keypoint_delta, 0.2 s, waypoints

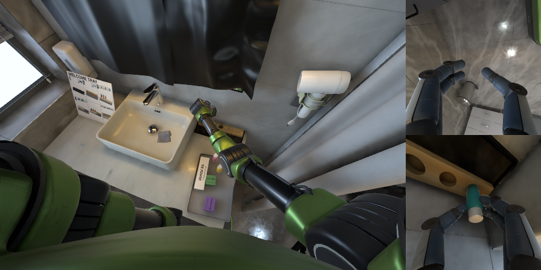R 20 815 591, -13 94 33, -96 -4 -27, 20, tips 0 -18 144, 12 18 146, -12 19 146. L -475 949 -7, -34 94 3, 75 29 -59, 30, tips 0 24 145, 12 -23 146, -12 -23 146. Base. Camera 1692, 0 87 49, 100 0 0

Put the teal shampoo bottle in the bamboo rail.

R500505500486499496515500504t500520491i500483493m500481493 L500500500497499503504501497t500500500i500500500m500500500 B500500500
